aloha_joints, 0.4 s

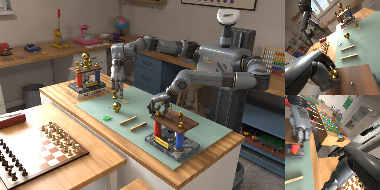R joints 90 54 -74 67 108 -60 -15, 736 -169 252, 0 0 -100, 71 71 0, 69, tips 17 -13 122, 29 102 125, 6 44 76, -13 40 67. L joints 82 53 -73 92 99 -50 -8, 643 25 176, 2 -3 -100, -46 89 -4, 34, tips 17 -21 123, 26 -72 125, 6 -72 124, -13 -40 67. Torso joints 560. Base. Camera 1521 832 799, -63 -66 -40, -73 68 2
[1.433, 0.921, -1.271, 1.613, 1.723, -0.868, -0.140, 0.36, 0.017, -0.021, 0.123, 0.026, -0.072, 0.125, 0.006, -0.072, 0.124, -0.013, -0.040, 0.067, 1.576, 0.945, -1.297, 1.171, 1.886, -1.047, -0.263, 0.72, 0.017, -0.013, 0.122, 0.029, 0.102, 0.125, 0.006, 0.044, 0.076, -0.013, 0.040, 0.067, 0.560, 0.000, 0.000, 0.000]

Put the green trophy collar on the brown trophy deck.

[1.445, 0.931, -1.256, 1.618, 1.735, -0.890, -0.139, 0.36, 0.017, -0.021, 0.123, 0.026, -0.072, 0.125, 0.006, -0.072, 0.124, -0.013, -0.040, 0.066, 1.555, 0.966, -1.297, 1.190, 1.881, -1.033, -0.265, 0.57, 0.017, -0.002, 0.124, 0.028, 0.091, 0.125, 0.006, 0.044, 0.075, -0.013, 0.040, 0.067, 0.560, 0.000, 0.000, 0.000]
